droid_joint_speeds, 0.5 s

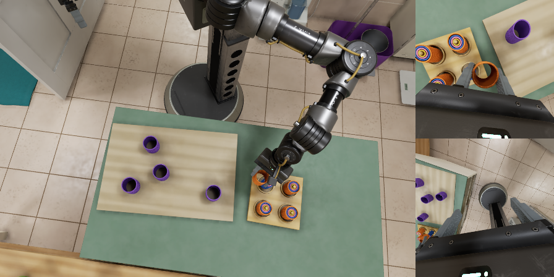R joints 134 -9 -108 86 -67 45 -173, 453 60 428, 0 0 -100, 0 -100 0, 110. L joints 98 137 -105 109 -59 -6 -97, 112 708 139, 36 16 -92, 41 -91 1, 47. Torso joints 875. Camera 363 748 1101, -14 -25 -96, -91 41 3

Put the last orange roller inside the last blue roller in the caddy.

[0.00, 0.00, 0.00, 0.00, 0.00, 0.00, 0.00, 0.00, 0.00, 0.06, 0.03, -0.11, -0.02, -0.04, 0.12, 0.66, 0.000]
